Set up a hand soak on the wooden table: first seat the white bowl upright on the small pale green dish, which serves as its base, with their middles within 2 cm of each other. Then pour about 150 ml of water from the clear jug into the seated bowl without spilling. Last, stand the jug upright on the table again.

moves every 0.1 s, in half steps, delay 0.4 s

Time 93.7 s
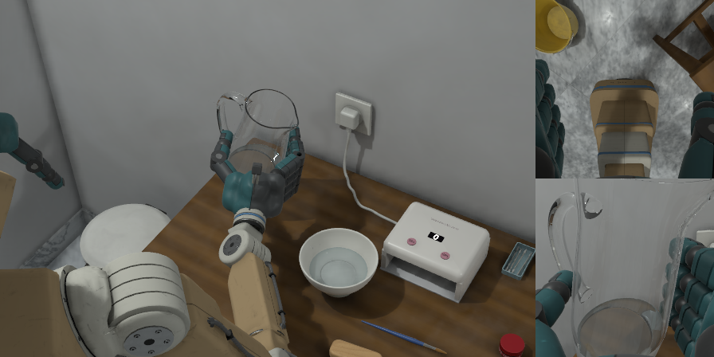C544 R487801578510490599598516491104t500431680i543561683m514561683r486561683l457561683e490792430 L367790542500600499598500522156t500597680i543407683m514407683r486407683l457407683e350752466

R494500525496498488500
R494500525495496490500
R494502525495496492500
R493500522497498493500
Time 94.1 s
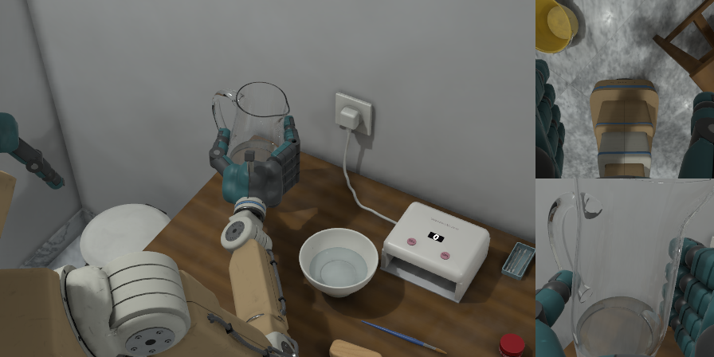C544 R486803585507495600600503493104t500431680i543561683m514561683r486561683l457561683e489791437 L367790542500600499598500522156t500597680i543407683m514407683r486407683l457407683e350752466

R491502518496498495500
R494502517
R495502516499498497500
R496504514
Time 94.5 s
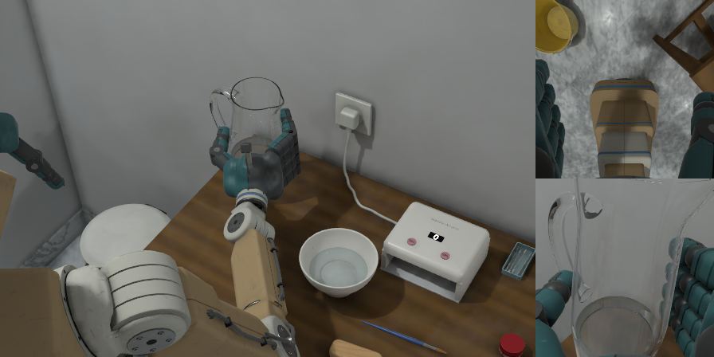C544 R485806592505498600600493495104t500431681i543561683m514561683r486561683l457561683e488789443 L367790542500600499598500522156t500597680i543407683m514407683r486407683l457407683e350752466

R494504513
R495504511
R494506510499498502500
R496510507
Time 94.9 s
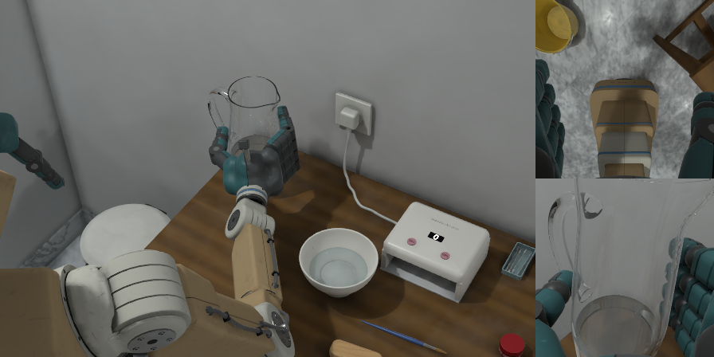C544 R484809596503500600599490497104t500431681i543561683m514561683r486561683l457561683e486787448 L367790542500600499598500522156t500597680i543407683m514407683r486407683l457407683e350752466

R495510504
R497512501
R497510498502500501500
R498508496
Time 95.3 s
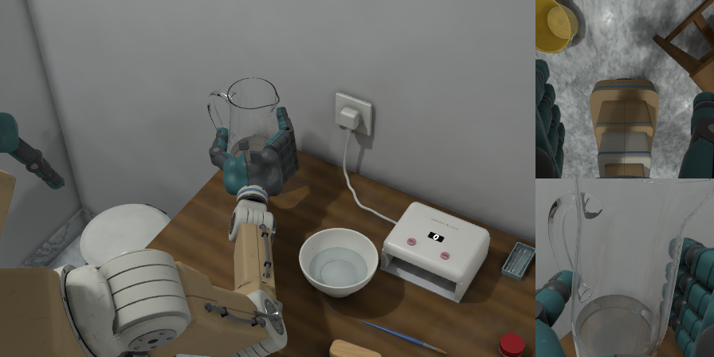C544 R483813600502500600600490498104t500431681i543561683m514561683r486561683l457561683e483786453 L367790542500600499598500522156t500597680i543407683m514407683r486407683l457407683e350752466

R496504495
R498494496500500500500
hold
R499488494
